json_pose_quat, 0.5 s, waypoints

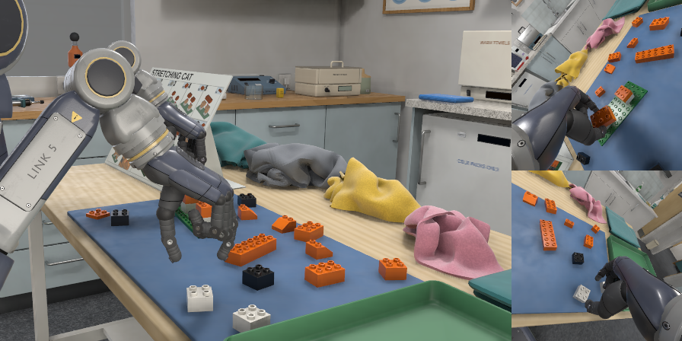R 333 -208 84, 0 0 -100, 93 -36 0, 27, tips 15 18 124, 15 76 125, 6 44 75, -10 40 66, -22 39 60. L 469 154 94, -2 1 -100, -90 43 2, 16, tips 15 -25 124, 15 -67 126, 7 -45 63, -10 -42 56, -22 -42 51. Base. Camera 44 -829 338, 50 84 -22, 86 -51 2
{"right": {"position": [0.333, -0.208, 0.084], "rotation": [0.002, -0.825, -0.565, 0.000], "gripper": 0.027, "thumb": [0.015, 0.018, 0.124], "index": [0.015, 0.076, 0.125], "middle": [0.006, 0.044, 0.075], "ring": [-0.010, 0.040, 0.066], "little": [-0.022, 0.039, 0.060]}, "left": {"position": [0.469, 0.154, 0.094], "rotation": [0.005, 0.535, -0.845, -0.007], "gripper": 0.016, "thumb": [0.015, -0.025, 0.124], "index": [0.015, -0.067, 0.126], "middle": [0.007, -0.045, 0.063], "ring": [-0.010, -0.042, 0.056], "little": [-0.022, -0.042, 0.051]}, "base": [0.000, 0.000, 0.000]}

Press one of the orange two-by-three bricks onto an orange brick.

{"right": {"gripper": 0.028, "thumb": [0.015, 0.017, 0.124], "ring": [-0.011, 0.040, 0.066], "little": [-0.021, 0.038, 0.060]}, "left": {"position": [0.482, 0.161, 0.093], "rotation": [0.009, 0.650, -0.760, -0.009], "gripper": 0.001, "thumb": [0.015, -0.035, 0.122], "index": [0.016, -0.057, 0.123], "ring": [-0.011, -0.042, 0.057], "little": [-0.021, -0.042, 0.051]}}
